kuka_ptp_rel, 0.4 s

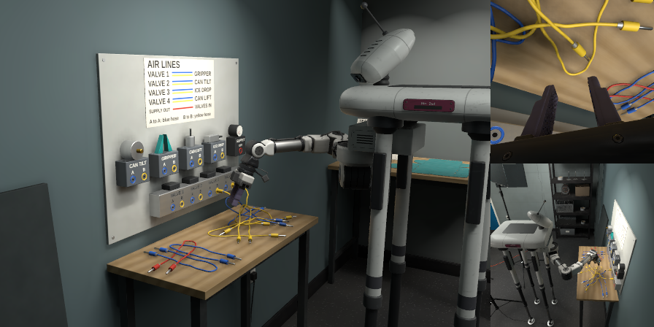R joints 65 97 -87 121 95 -65 7, 713 39 984, 27 31 -91, -76 65 0, 38. Torso joints 662. Base. Camera -270 1587 1491, 50 -84 -19, -86 -51 0

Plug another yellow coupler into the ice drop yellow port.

PTP_REL {A1 -0.72, A2 -1.92, A3 -4.40, A4 0.44, A5 -4.03, A6 2.45, A7 -0.54}
SET_torso({t1 -0.8})
